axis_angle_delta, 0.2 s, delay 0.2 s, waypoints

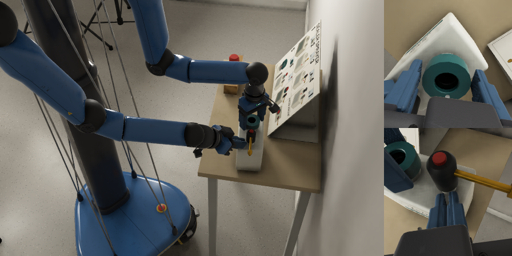R 402 309 143, 25 76 -61, 95 -31 0, 5. L 366 400 157, 0 0 -100, 18 98 0, 67. Base. Camera 1025 -421 1326, -51 42 -76, 67 74 -4

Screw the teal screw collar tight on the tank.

right position: -0.1 -0.1 -0.5; rotation: -0.87 0.48 0.11 0.7; gripper: 0.7
left position: 0.1 0.0 0.0; rotation: 0.00 0.00 1.00 15.0
base: 0.0 0.0 0.0
